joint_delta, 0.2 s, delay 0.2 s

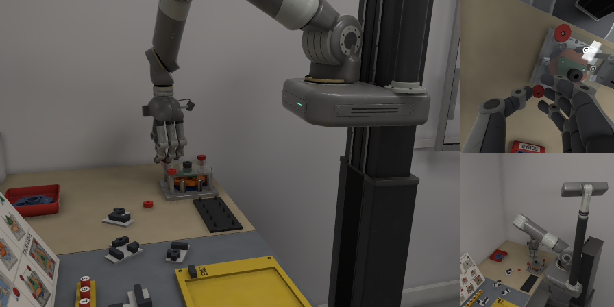R joints -21 58 -56 118 56 57 150, 480 -197 98, 0 1 -100, -42 91 0, 20, tips 0 -21 176, 30 14 176, 0 23 178, -30 13 176. Torso joints 874. Base. Camera 500 1081 467, -16 -95 -28, -99 16 2

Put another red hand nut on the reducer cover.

R548448567497454429201511t500494500i500507501m500506500r500509500 B500500500
